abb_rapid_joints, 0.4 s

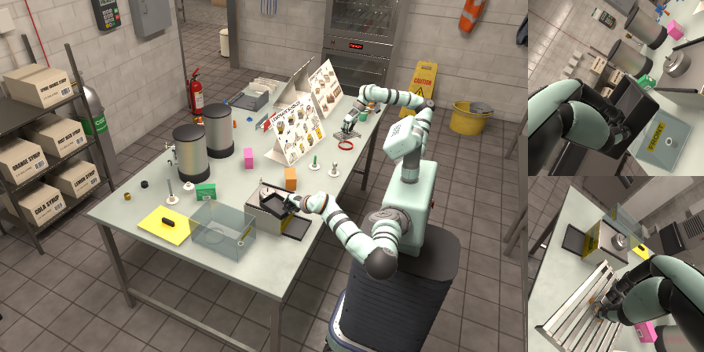R joints 51 116 -18 116 161 -80 -10, 376 -308 357, 7 -5 -100, 50 86 0, 6, tips 13 29 106, 16 47 105, 4 47 105. L joints 78 121 -54 139 94 -43 43, 423 294 319, 38 2 -92, -84 42 -34, 0, tips 13 -34 103, 17 -43 105, 3 -43 105. Torso joints 231. Base. Camera 30 1288 1314, 35 -71 -61, -89 -45 0
T_ROB_R: MoveAbsJ [51.0,116.4,-18.1,115.6,160.8,-79.6,-9.7], vmax, fine, tool0;
T_ROB_R: g_MoveTo 5.8;
T_ROB_R: Set_thumb [12.9,28.6,105.9];
T_ROB_R: Set_index [16.3,47.0,105.0];
T_ROB_R: Set_middle [4.2,47.0,105.3];
T_ROB_L: MoveAbsJ [78.5,120.8,-54.0,139.4,94.0,-42.9,43.4], vmax, fine, tool0;
T_ROB_L: g_MoveTo 0.0;
T_ROB_L: Set_thumb [12.8,-34.0,103.0];
T_ROB_L: Set_index [17.5,-43.0,105.0];
T_ROB_L: Set_middle [3.2,-42.8,105.0];
Set_torso [231.0];
Set_base [0.0,0.0,0.0];

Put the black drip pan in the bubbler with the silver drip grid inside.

T_ROB_R: MoveAbsJ [51.0,116.4,-18.0,115.6,160.9,-79.7,-9.7], vmax, fine, tool0;
T_ROB_R: g_MoveTo 0.0;
T_ROB_R: Set_thumb [15.0,60.0,91.9];
T_ROB_R: Set_index [16.9,29.8,96.4];
T_ROB_R: Set_middle [4.2,36.0,99.8];
T_ROB_L: MoveAbsJ [79.8,116.9,-56.9,137.3,111.1,-34.1,13.7], vmax, fine, tool0;
T_ROB_L: Set_thumb [14.8,-62.0,87.0];
T_ROB_L: Set_index [15.5,-19.1,90.7];
T_ROB_L: Set_middle [4.2,-26.8,94.0];
Set_base [0.0,0.1,0.0];
